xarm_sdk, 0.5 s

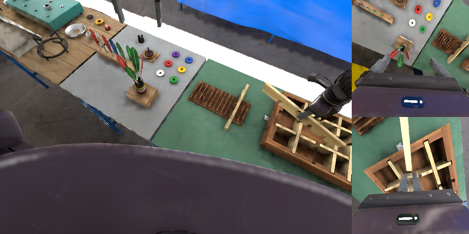R 462 -453 110, 0 0 -100, 73 -68 0, 12. L 564 195 365, 0 0 -100, 0 -100 0, 110. Base. Camera 117 8 659, 42 7 -91, 17 -99 0
right.set_servo_cartesian([462.2, -452.6, 110.4, -179.9, -0.1, 47.3])
right.set_gripper_position(90)
left.set_servo_cartesian([563.7, 195.3, 364.9, -179.9, 0.1, 0.0])
left.set_gripper_position(850)
base.move(0.0, 0.0, 0.0)

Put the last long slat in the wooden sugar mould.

right.set_servo_cartesian([436.4, -556.0, 110.5, -179.9, 0.3, 65.1])
right.set_gripper_position(0)
left.set_servo_cartesian([563.8, 195.8, 364.7, -180.0, 0.1, 0.0])
base.move(0.0, -0.2, 0.0)
